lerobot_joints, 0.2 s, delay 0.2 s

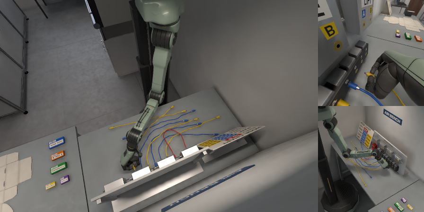R joints 42 14 94 -4 -74 56, 550 -389 918, 43 21 -88, 5 -98 -21, 0, tips 23 43 128, 24 68 130, 8 55 74, -14 52 66. Torso joints 739. Base. Camera 731 -271 1968, -46 16 -87, 36 93 -1
{"j1.pos": 42.3, "j2.pos": 13.7, "j3.pos": 94.3, "j4.pos": -3.6, "j5.pos": -73.7, "j6.pos": 56.2, "grip.pos": 0, "thumb_x.pos": 23.2, "thumb_y.pos": 43.4, "thumb_z.pos": 128.3, "index_x.pos": 24.5, "index_y.pos": 68.2, "index_z.pos": 130.3, "middle_x.pos": 8.3, "middle_y.pos": 54.8, "middle_z.pos": 73.9, "ring_x.pos": -13.5, "ring_y.pos": 52.4, "ring_z.pos": 66.0, "t1.pos": 739.4, "forward.pos": 0.0, "left.pos": 0.0, "turn_left.pos": 0.0}

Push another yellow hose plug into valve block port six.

{"j1.pos": 40.9, "j2.pos": 14.9, "j3.pos": 90.2, "j4.pos": -4.4, "j5.pos": -70.5, "j6.pos": 57.8, "grip.pos": 0, "thumb_x.pos": 23.4, "thumb_y.pos": 52.6, "thumb_z.pos": 124.2, "index_x.pos": 25.8, "index_y.pos": 59.1, "index_z.pos": 125.2, "middle_x.pos": 8.3, "middle_y.pos": 55.2, "middle_z.pos": 74.7, "ring_x.pos": -13.5, "ring_y.pos": 52.4, "ring_z.pos": 67.0, "t1.pos": 739.4, "forward.pos": 0.1, "left.pos": 0.0, "turn_left.pos": 0.0}
